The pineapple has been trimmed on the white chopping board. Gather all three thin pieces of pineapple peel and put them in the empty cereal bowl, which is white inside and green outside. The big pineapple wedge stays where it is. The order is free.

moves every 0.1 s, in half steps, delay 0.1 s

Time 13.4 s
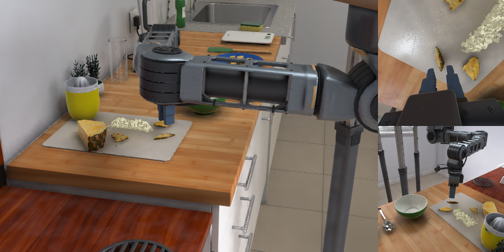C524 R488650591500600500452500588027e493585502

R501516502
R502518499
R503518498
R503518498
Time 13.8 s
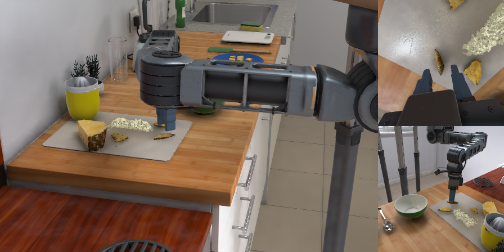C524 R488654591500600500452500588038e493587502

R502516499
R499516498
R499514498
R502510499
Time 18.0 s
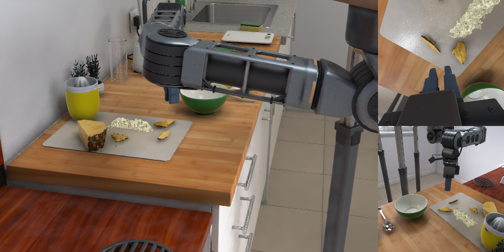C524 R494636601500600500452500588012e496577512

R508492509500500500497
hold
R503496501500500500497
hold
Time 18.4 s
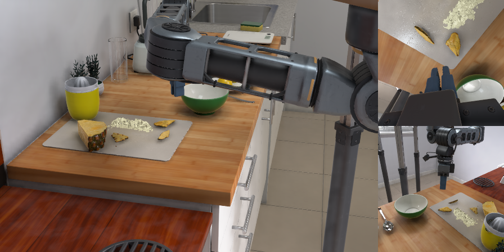C524 R495635603501600500452500588008e497577514

R503496498500500500517
R502498496500498500500
R498500494500496500534
R495504489501490502500
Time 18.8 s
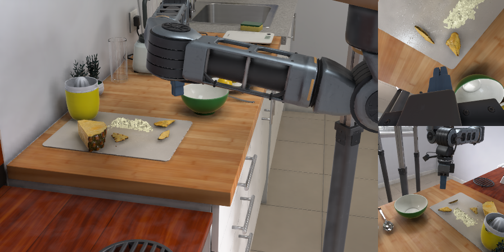C524 R495635603501600500451501587004e496577513

R492508481501486502534
R489512473500482500500
R486514471500476500500
R484516469500474500500
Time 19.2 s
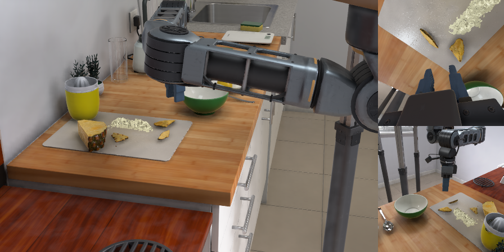C524 R493637599500600500443500582036e496577510

R483518468498474501500
R484524469498472501500
R488530474500472500500
R492534481500472500500
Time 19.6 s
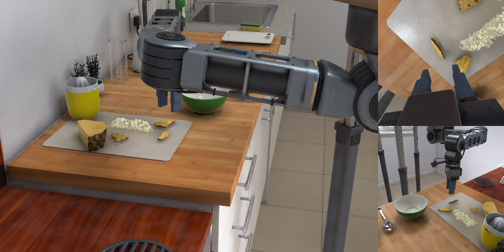C524 R489643592500600500426500567043e494580502

R495534489500474500500
R497532492500478500500
R499526496501480502500
R502518499501486502500
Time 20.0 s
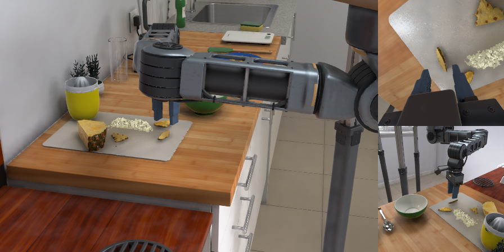C524 R488651590500600500415500553043e493584501

R502512499498490501500
hold
R503500501
hold
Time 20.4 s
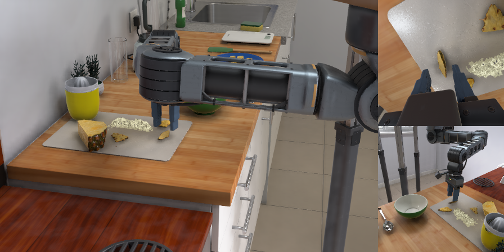C524 R487653590500600499412500547043e493585501

hold
R502496499500508500507
R502496499500516500514
R502496499500526500500
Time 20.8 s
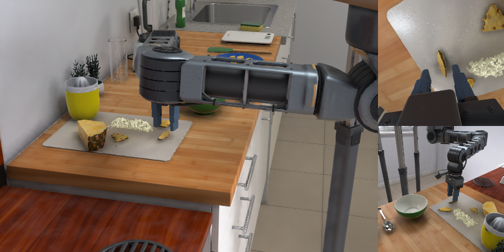C524 R487653590500600499414500551043e493585501

R502498499500534500521
R502498499500538500500
R502498499500538500514
R502498499500538500500
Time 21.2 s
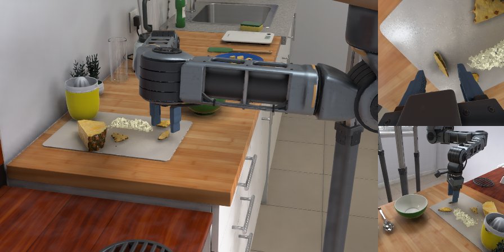C524 R487654590500600499429500570068e493585501

R502498499500538500507
R502498499500538500500
R501498497500538500507
R501498497500538500500
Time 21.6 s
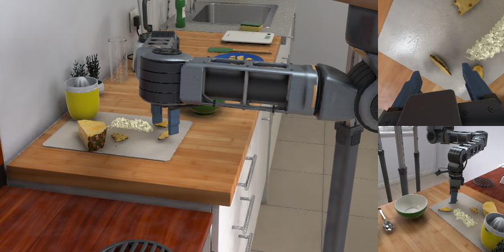C524 R487654589500600499452500588082e493586501

R502498499501540502500
R502498499501540502500
R502500499500538500500
R502500499500538500500
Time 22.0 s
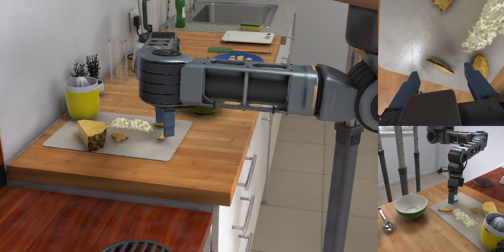C524 R487654589499600500476500597085e493586500

R502500499500538500500
R502500499500538500500
R502500499500538500500
R502500499500538500500
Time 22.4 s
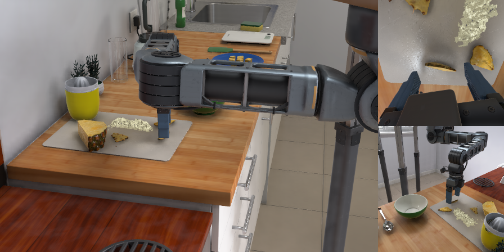C524 R487655589500600500508500600085e493587500

R502500499500538500500
R500502500500534500500
R500502500500528500500
R502502499500522500500
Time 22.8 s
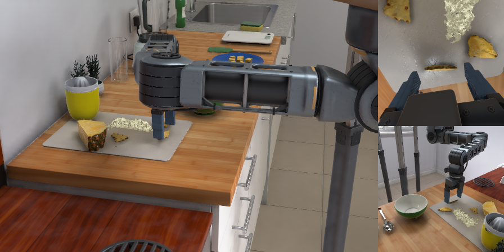C524 R486656589500600500534500594085e493588500

R502502499500516500500
R502506499
R503510501
R503512501
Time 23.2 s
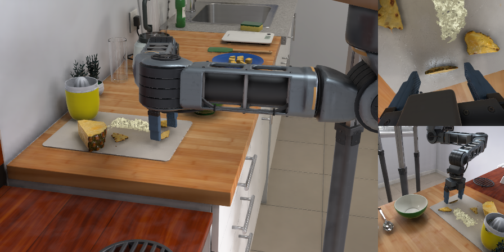C524 R486658589500600500543500590085e493589500

R504510499
R504506499
R503504501
hold
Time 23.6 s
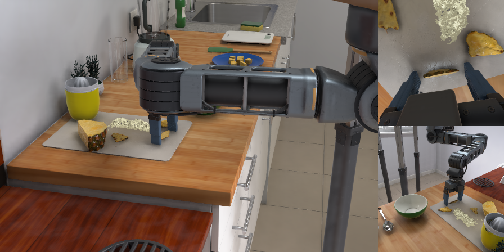C524 R487661589500600500542500591085e493590500

hold
hold
R502496499501500502497
hold
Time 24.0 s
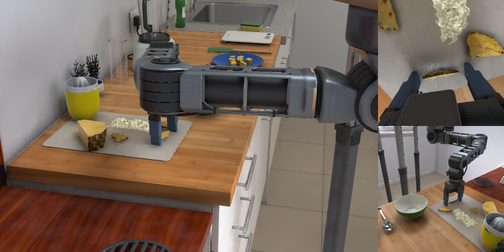C524 R486661589500600500542500591085e493590500

hold
hold
R503496501500500500497
hold
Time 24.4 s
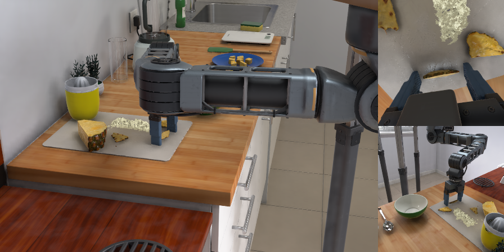C524 R486661589500600501542500591079e493590500

R502496499500500500497
hold
R502498499500500500497
hold
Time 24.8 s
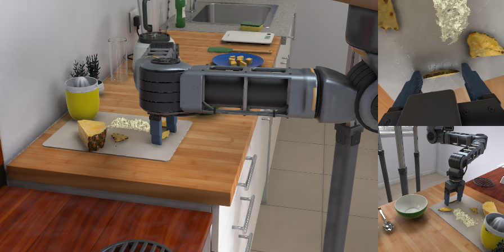C524 R486661589500600501542499591073e493590500

R503496501500500500497
hold
R503496501500500500497
hold
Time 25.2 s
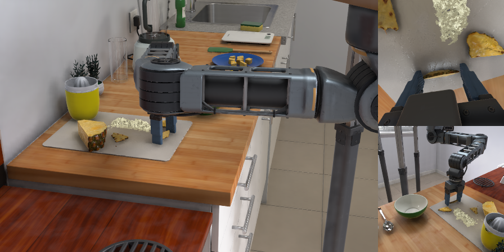C524 R486661589500600501542499591067e493590500

R502496499498500501497
hold
R503498501500500500497
hold
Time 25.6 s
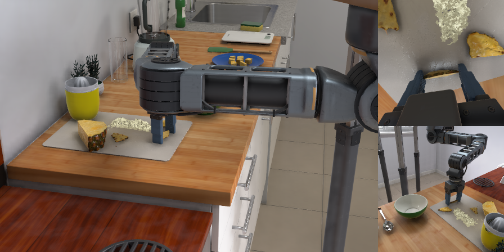C524 R486661589500600500542500591063e493590500

hold
R504496499500500500497
hold
hold
hold
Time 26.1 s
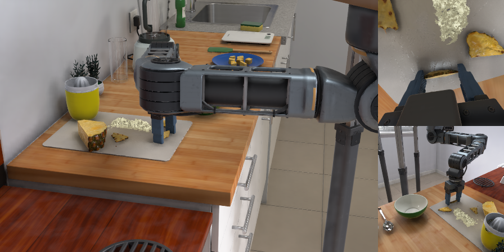C524 R487661589500600500542500591061e493590500

R500490500
R501482502
R504474502
R504472502
R503474501
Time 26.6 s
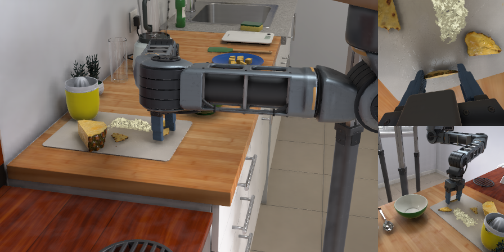C524 R487657589500600500542500591061e493588500

R503478501
R503486501
hold
hold
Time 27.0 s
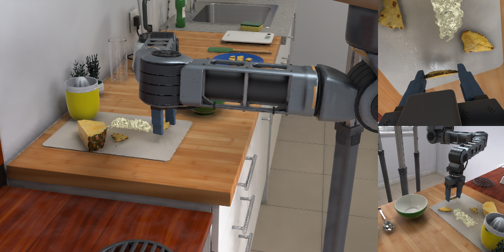C524 R487654589500600500542500591061e493586500

R503492501
R504488502
R506480506
R508472509
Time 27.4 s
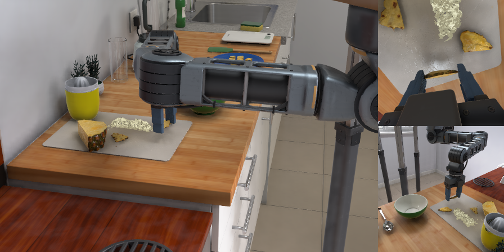C524 R487652590500600500542500591061e493585501

R510464515
R512458518
R517456522
R524454529
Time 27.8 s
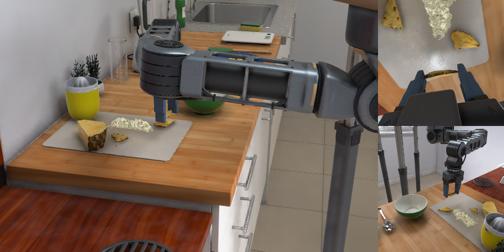C524 R489645594500600500542500591061e494581504

R529458541
R534460547
R537466555
R537470562
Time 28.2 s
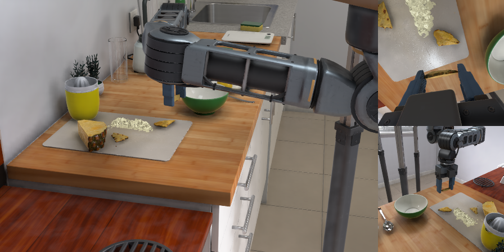C524 R495637604500600500542500591061e497577514

R539476565
R542478563
R544480567
R541482569
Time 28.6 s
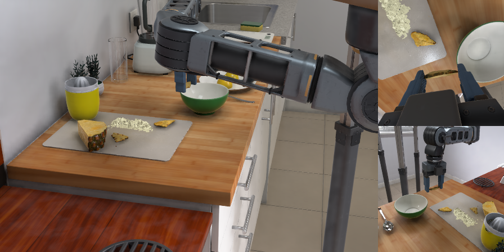C524 R504633618500600500542500591061e502575528

R541486569
R543490568
R542498566
R539508558
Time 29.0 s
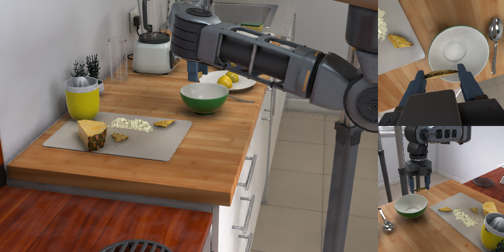C524 R512631633500600500542500591061e510575543

R527530537
R515550519
R506558506
R506556501
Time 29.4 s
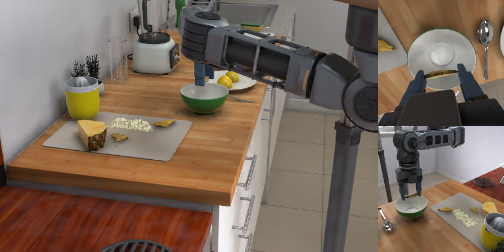C524 R515639638500600500542500591061e513579548

R503550498
R503544498
R502534499
R503528501
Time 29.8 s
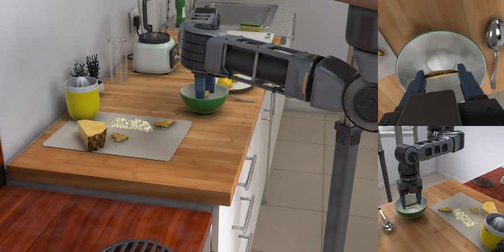C524 R515650638500600500542500591061e513585549

R502518499
R503510498
hold
R503498501
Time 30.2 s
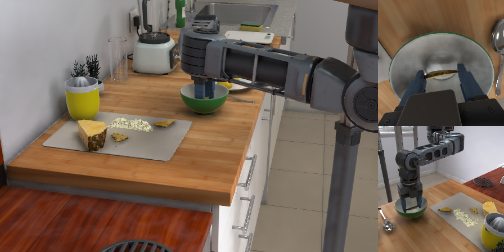C524 R515655638500600500542500591061e513588549

hold
hold
R503496498501500502511
hold
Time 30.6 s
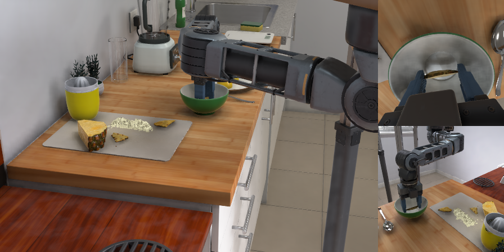C524 R515655638500600500542500591061e513588549

R503496501500500500500
R503496501
hold
hold
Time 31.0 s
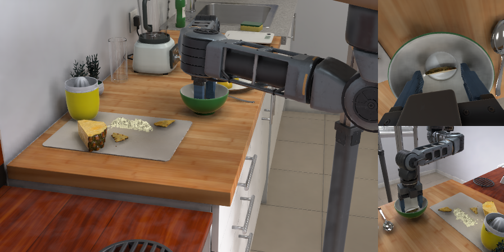C524 R515655638500600500542500591072e513588549

hold
hold
hold
R502492499500498500500
R503486501500496500500
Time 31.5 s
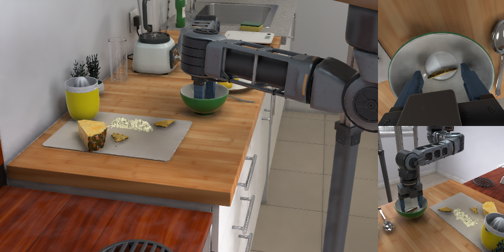C524 R515655638500600500542500591072e513588549

R503474501500492500500
R503464501500490500500
R503454501500486500500
R504448499500482500500
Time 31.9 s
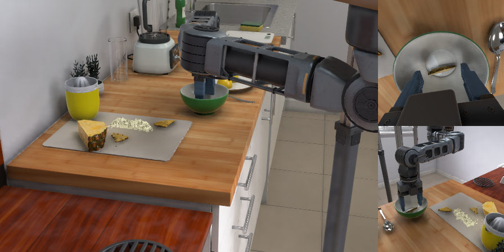C524 R515649638500600500536500593072e513584549

R504438499501478502500
R501432494501476502497
R489436483498474501500
R471448471500472500500
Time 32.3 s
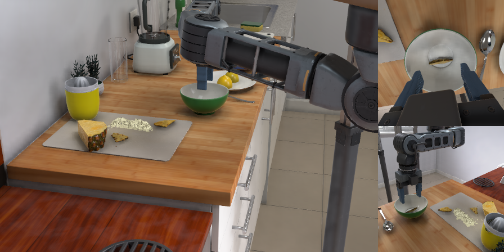C524 R515638638500600501523499597072e513579548

R456464455500470500500
R445480443500470500500
R444494441499470498497
R443500440499470498500
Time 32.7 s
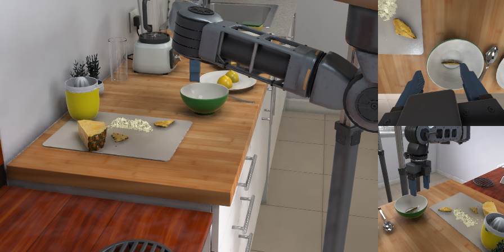C524 R504631628499600500498500600066e506574536

R446504440500470500497
R447510442500470500500
R450518447498470501500
R456530452498472501500
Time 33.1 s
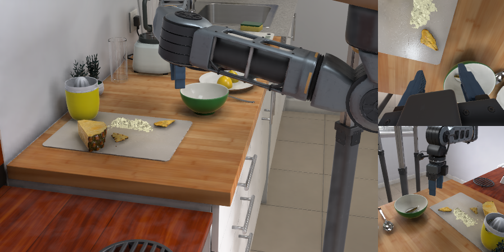C524 R492633615500600500476500597063e500575525

R468542463500474500500
R479550476500474500500
R492552488500478500500
R499548496500480500500e496534493
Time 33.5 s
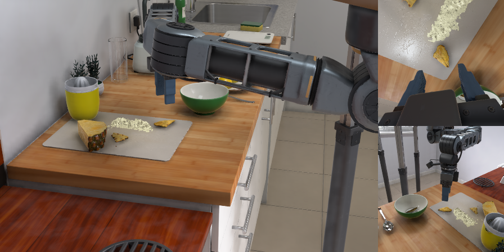C524 R486643609500600500457500590063e498580520

R502540499501484502500
R503532501501486502500
R503522501500490500500
R503512501
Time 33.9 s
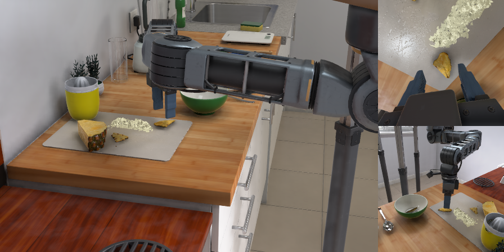C524 R485651608500600500448500585063e498584519

R503504501500498500500
hold
hold
hold
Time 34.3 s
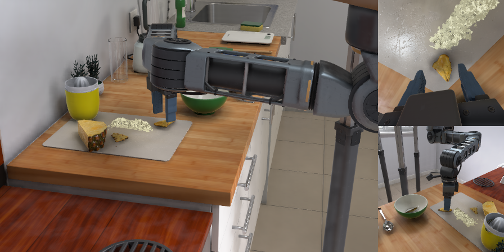C524 R486654608500600500446500584063e498586520

R503504498
R503512498
R502522499
R501526502
R503524501
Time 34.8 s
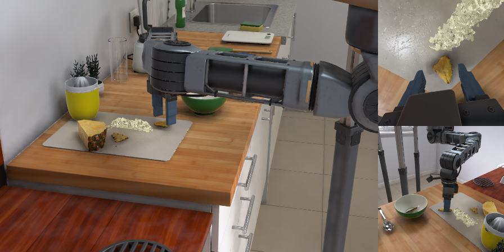C524 R486658608500600500446500584063e498588520

R504518499
hold
R503500501
R503498501500500500497
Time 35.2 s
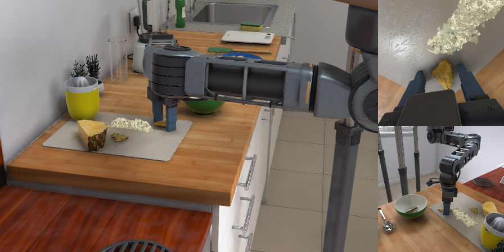C524 R486661609500600500446500584063e498590520

R503498501500500500496
hold
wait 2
R502498499500500500497
hold
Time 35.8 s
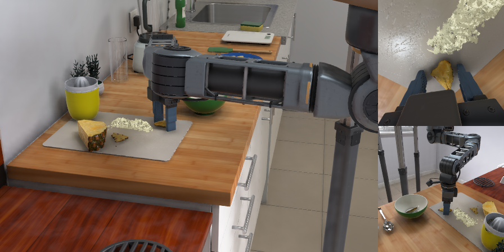C524 R486661609500600500446500584056e498590520

R502498499500500500497
hold
R503498501500500500497
hold
